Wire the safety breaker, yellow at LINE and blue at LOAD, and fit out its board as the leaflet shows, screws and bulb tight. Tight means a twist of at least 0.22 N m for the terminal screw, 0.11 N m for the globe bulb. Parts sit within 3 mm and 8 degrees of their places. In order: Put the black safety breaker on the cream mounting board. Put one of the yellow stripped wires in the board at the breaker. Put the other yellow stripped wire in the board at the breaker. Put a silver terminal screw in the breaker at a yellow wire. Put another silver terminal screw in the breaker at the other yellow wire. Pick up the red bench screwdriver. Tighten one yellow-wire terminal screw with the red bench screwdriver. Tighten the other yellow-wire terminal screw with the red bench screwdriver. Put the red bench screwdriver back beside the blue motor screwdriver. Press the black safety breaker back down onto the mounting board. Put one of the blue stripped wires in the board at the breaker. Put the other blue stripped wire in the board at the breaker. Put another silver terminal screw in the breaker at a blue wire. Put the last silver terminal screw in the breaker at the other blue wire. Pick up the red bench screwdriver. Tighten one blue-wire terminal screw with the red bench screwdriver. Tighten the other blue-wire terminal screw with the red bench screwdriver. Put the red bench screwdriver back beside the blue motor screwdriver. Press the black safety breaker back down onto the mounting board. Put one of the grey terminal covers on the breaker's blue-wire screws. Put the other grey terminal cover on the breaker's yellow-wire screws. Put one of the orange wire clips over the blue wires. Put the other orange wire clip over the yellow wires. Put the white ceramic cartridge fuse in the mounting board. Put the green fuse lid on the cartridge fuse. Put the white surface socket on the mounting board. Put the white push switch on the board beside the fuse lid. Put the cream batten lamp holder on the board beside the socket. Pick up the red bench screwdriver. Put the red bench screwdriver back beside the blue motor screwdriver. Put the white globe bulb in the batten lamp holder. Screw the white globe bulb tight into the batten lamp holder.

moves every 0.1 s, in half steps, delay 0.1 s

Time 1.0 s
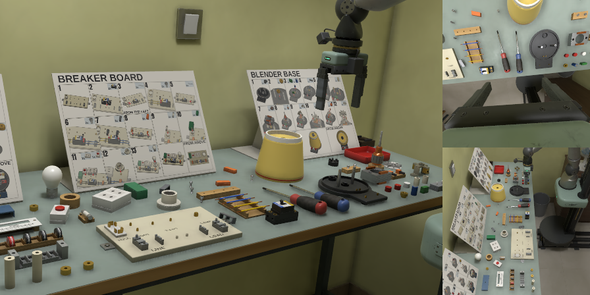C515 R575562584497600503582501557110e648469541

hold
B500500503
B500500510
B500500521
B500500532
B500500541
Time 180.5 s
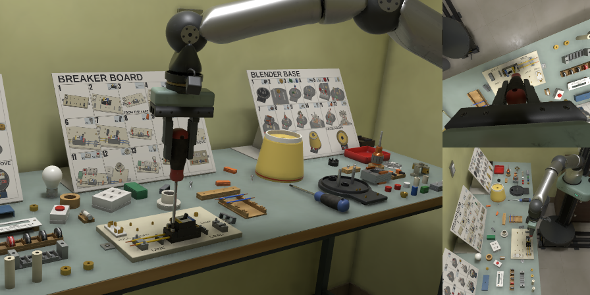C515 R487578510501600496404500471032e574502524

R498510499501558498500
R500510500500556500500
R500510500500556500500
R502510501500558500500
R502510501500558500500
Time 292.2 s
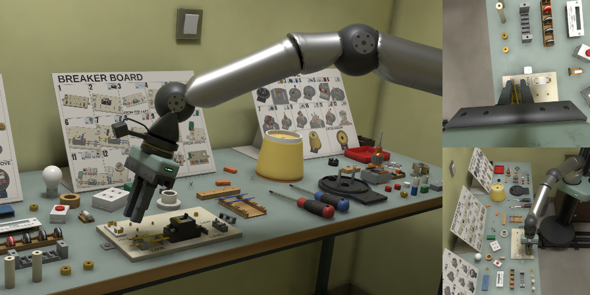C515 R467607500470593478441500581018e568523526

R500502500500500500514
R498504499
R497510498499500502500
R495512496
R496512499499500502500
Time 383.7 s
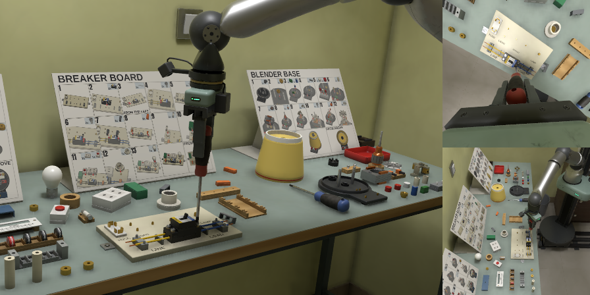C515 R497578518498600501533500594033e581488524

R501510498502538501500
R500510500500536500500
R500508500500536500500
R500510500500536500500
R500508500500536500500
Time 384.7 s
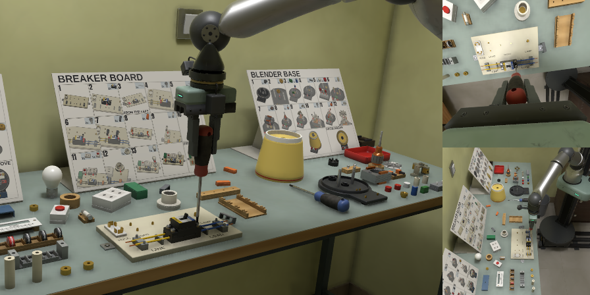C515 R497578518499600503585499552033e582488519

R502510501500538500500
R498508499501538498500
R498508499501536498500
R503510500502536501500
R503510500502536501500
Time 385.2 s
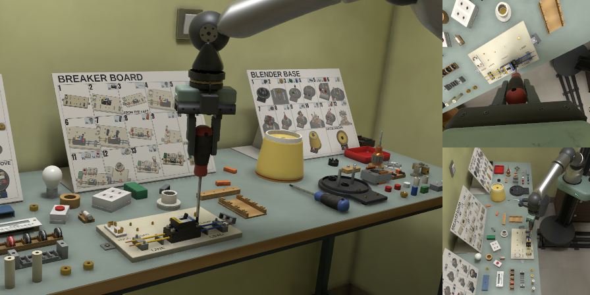C515 R497578518500600503598499520033e581488517

R498508499501536498500
R498508499501536498500
R502510501500536500500
R502510501500536500500
R502508501500536500500
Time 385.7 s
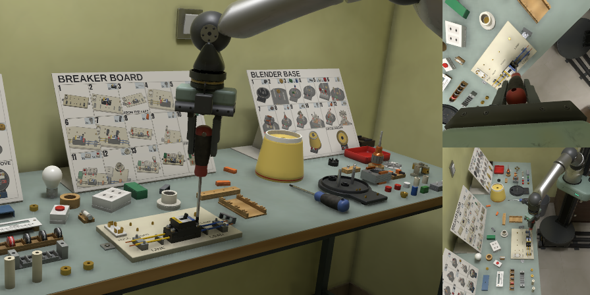C515 R498578519501600503599500486033e582488514

R498508499501536498500
R498510499501536498500
R498510499501536498500
R502510501500536500500
R502508501500536500500
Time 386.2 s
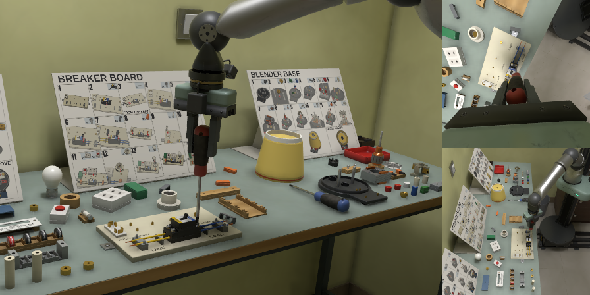C515 R497578519502600503589499454033e581489512

R502510501500536500500
R500510497503536500500
R500510497503536500500
R502510501500538500500
R500510500500538500500
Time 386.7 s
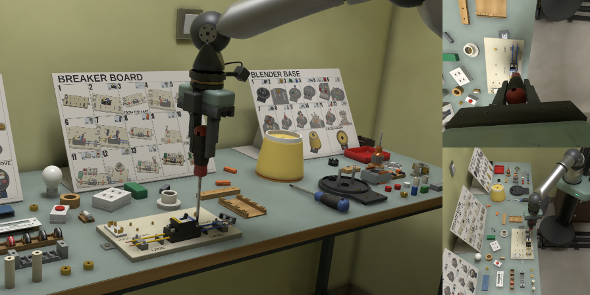C515 R498578519503600503571500430033e582489509

R498510499501536498500
R498510499501536498500
R502510501500536500500
R502510501500536500500
R502504501500526500500
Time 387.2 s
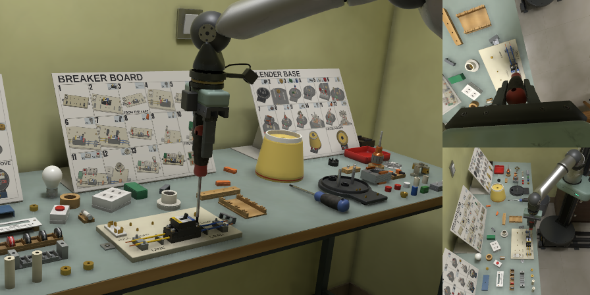C515 R498578519503600501540500408033e582489507

R502498501500508500500
R498498499501496498500
R498498499501492498500
R500498500500492500500
R502494501
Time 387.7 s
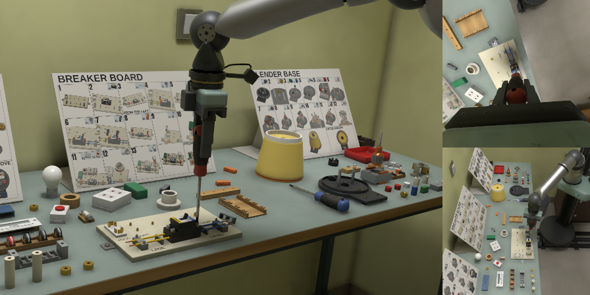C515 R498578519504600501536500407033e582489506

hold
R500496500
R500496500
hold
hold
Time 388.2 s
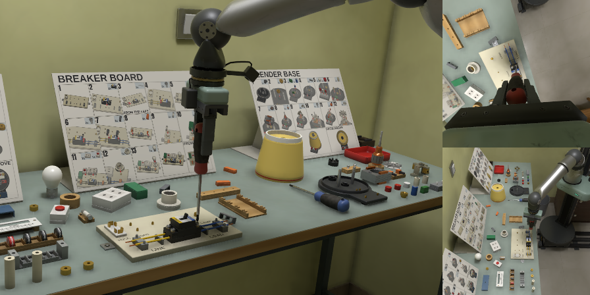C515 R498576519504600501538500407033e582489506

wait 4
R503500500500500503500
R503500500500480503500
R500498500500444500500
R500500500500418500500
R501500498500412500500
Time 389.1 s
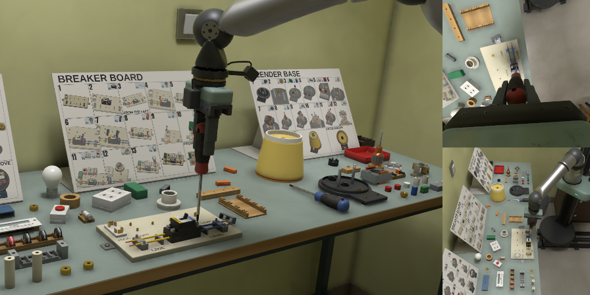C515 R499577519502600502549501413033e583488508

R500498500500412500500
R500498500500412500500
R502498501500412500500
R501498498500410500500
R499500502498410499500
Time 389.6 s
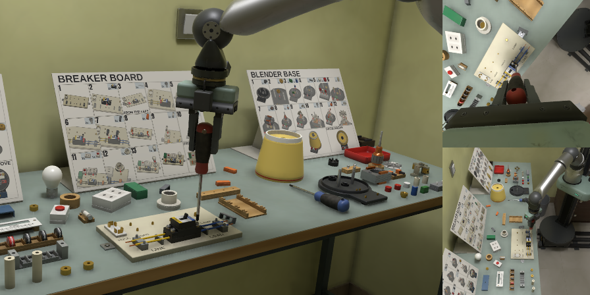C515 R498576519500600503599501486033e583486513

R502500501500412500500
R500500500500412500500
R501500498500412500500
R502502501500412500500
R500500500500410500500
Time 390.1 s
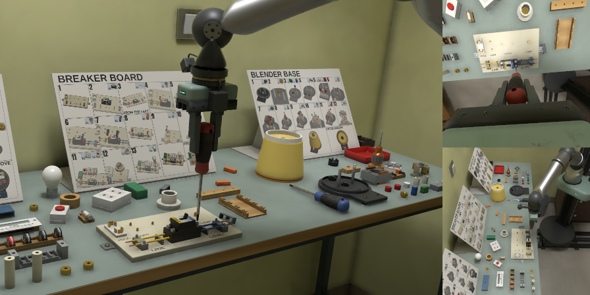C515 R498576518498600502575500566033e583486519

R500498500500412500500
R500500500500412500500
R500500500500410500500
R498500499501412498500
R500500500500412500500
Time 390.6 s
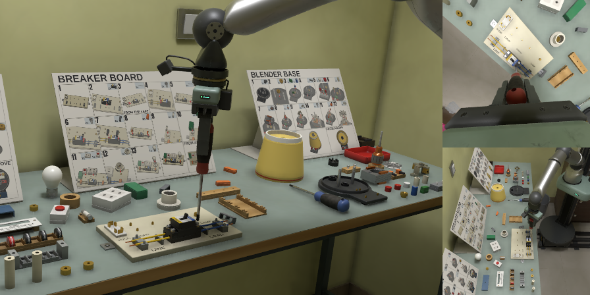C515 R498576518497600500499500600033e583486525

R500500500500410500500
R500498500500410500500
R500500500500412500500
R500500500500412500500e501506528
R500500500500412500500
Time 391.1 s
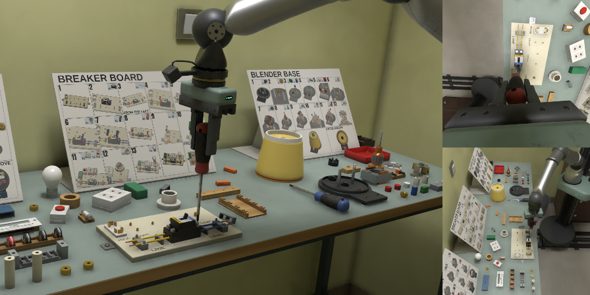C515 R498576517498600498430500571033e582488531

R500500500500412500500
R500500500500410500500
R498498499500410500500
R498500499500412500500
R501500498500432500500
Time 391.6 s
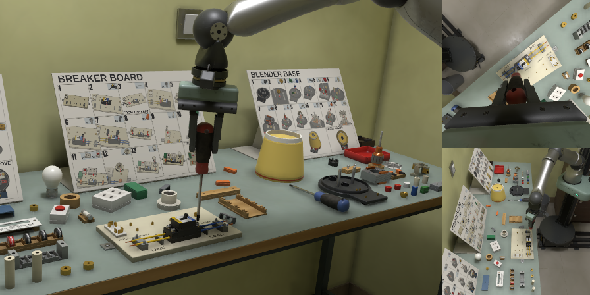C515 R499576518501600497401500486033e582490537

R500500500500468500500
hold
hold
R500498500500500500500
hold
hold
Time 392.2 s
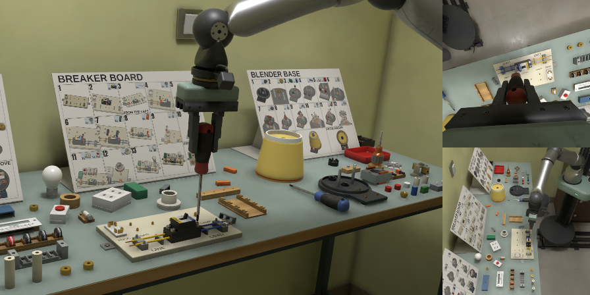C515 R499576518502600498410500456033e582491539

hold
hold
hold
R500500500
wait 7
R500500500
R498504499
R498506499
R500506500
R502504501
R500506500
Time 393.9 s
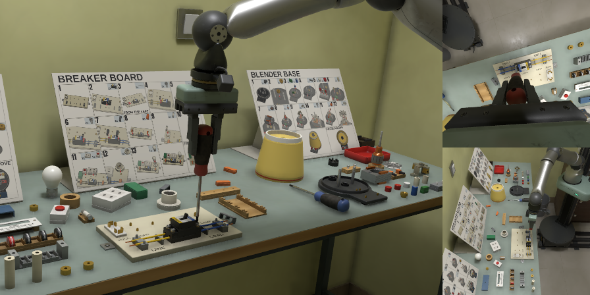C515 R499578518502600498410500456033e582491539

hold
hold
hold
hold
hold
hold
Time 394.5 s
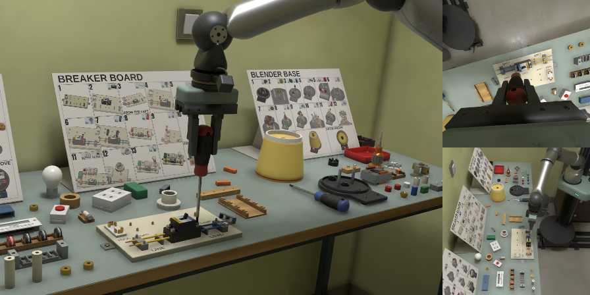C515 R499578518502600498410501456033e581492539

R500506500
hold
R500508500
hold
R500510500500512500500
R500510500500536500500
R500510500500552500500
R500508500500556500500
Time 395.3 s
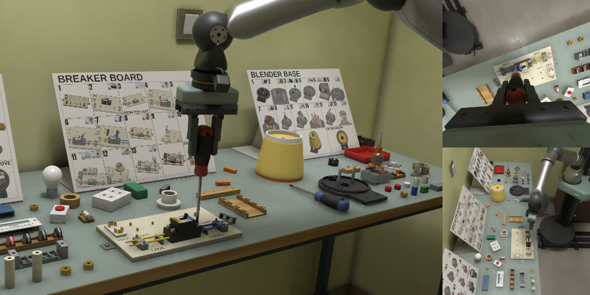C515 R499578518501600498405500468033e581491538

R502508501499556502500
R500510500500558500500
R500510500500558500500
R500510500500558500500
R500510500500558500500
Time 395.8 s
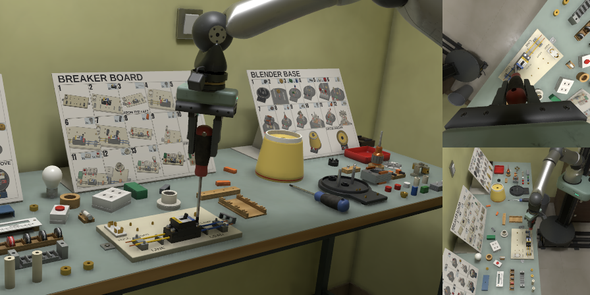C515 R499578517499600497402500521033e582489534

R500510500500556500500
R500510500500556500500
R500508500500558500500
R500510500500558500500
R500510500500558500500
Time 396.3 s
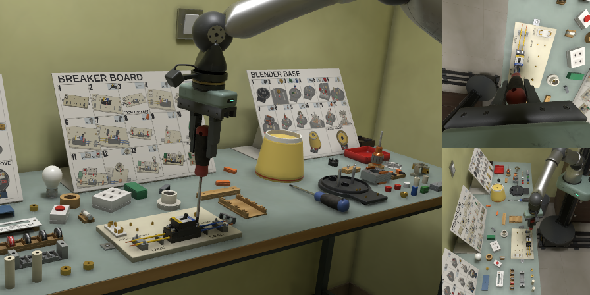C515 R498578517498600498423500564033e582488530

R500510500500558500500
R500510500500558500500
R500510500500558500500
R500510500500556500500
R500510500500556500500
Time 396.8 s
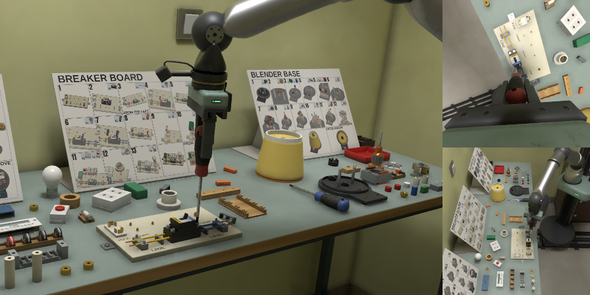C515 R498578517497600499473500596033e582488526

R500510500500558500500
R500510500500558500500
R500510500500558500500
R503510502499558502500
R500510500500558500500
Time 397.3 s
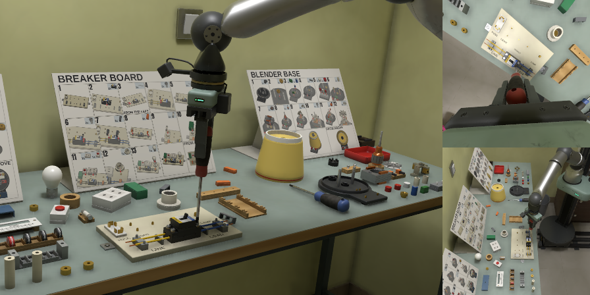C515 R497578518497600501527500596033e582487522

R500510500500558500500
R500510500500556500500
R500510500500556500500
R500510500500558500500
R500510500500558500500
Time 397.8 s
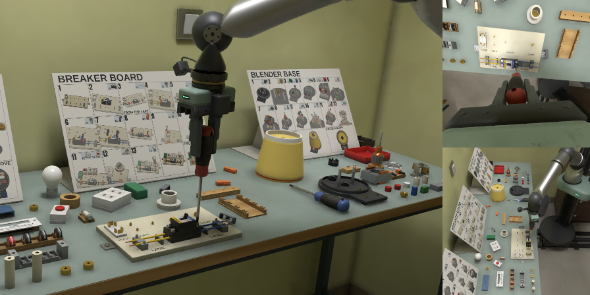C515 R498578518497600502568500573033e582487518

R500510500500558500500
R500510500500558500500
R502510501500558500500
R500510500500558500500
R502510501500558500500
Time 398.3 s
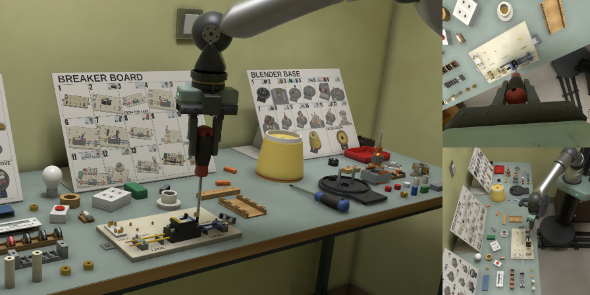C515 R498578519499600503598501521033e582487515

R502510501500556500500
R500510500500556500500
R498510499501558498500
R502510501500558500500
R502510501500558500500
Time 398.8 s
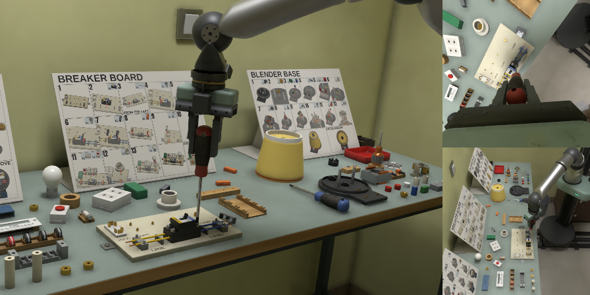C515 R498578519501600503595500468033e582488511

R502508501500558500500
R498510499501558498500
R498510499501558498500
R502510501500556500500
R502510501500556500500
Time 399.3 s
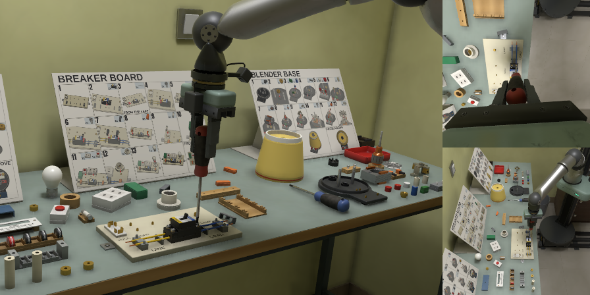C515 R498578519502600502568500427033e582489507

R502504501500544500500
R498500499501516498500
R498498499501498498500
R502498501500492500500
R502498501500492500500
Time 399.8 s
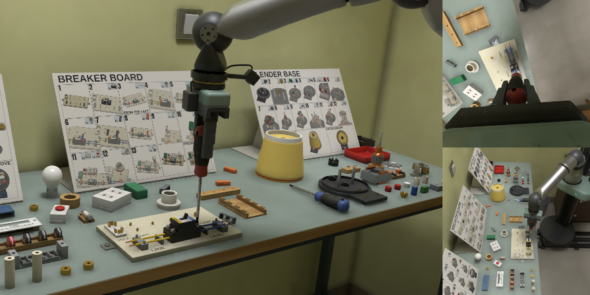C515 R498578519503600502541500409033e582489504

R500496500
R498496499
R500494500
hold
hold
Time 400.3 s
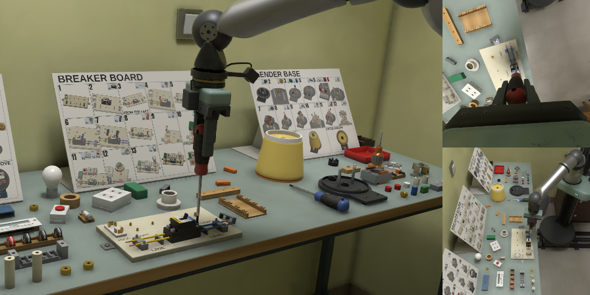C515 R498577519503600502544500410033e582489505

hold
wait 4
R500498500500480500500
R500498500500444500500
R500498500500418500500
R501500498500412500500
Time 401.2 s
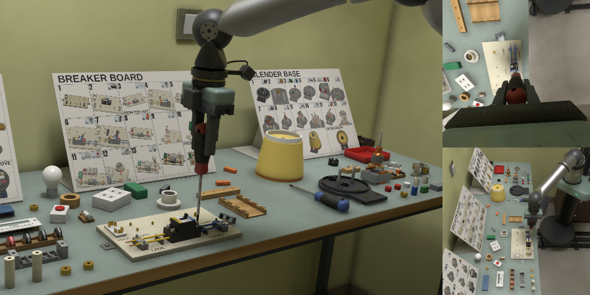C515 R498577519502600503568500426033e583488506

R500500500500412500500
R502500501500412500500
R499498502498412499500
R499498502498412499500
R500500500500410500500
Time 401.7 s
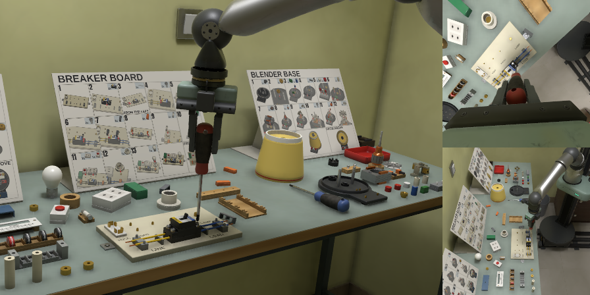C515 R498577519500600503600500502033e583487512

R500500500500410500500
R500500500500412500500
R501502498500412500500
R503500500500412500500
R502498501500412500500
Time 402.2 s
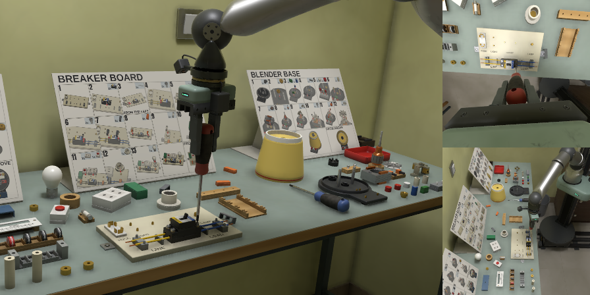C515 R498577518497600502564500577033e583486518

R500500500500410500500
R500500500500410500500
R500500500500412500500
R500500503500412500500
R500500500500412500500
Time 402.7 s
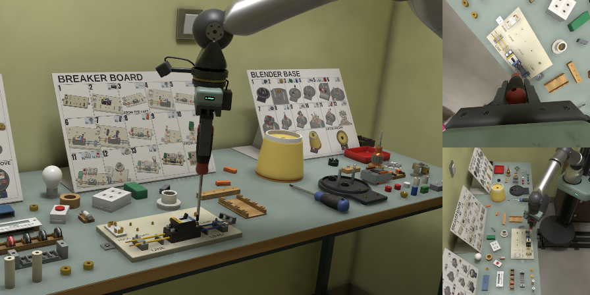C515 R498577518497600499484500599033e583486524

R497500498501412498500
R498500499501410498500
R500500500500410500500
R500498500500412500500
R500498500500412500500
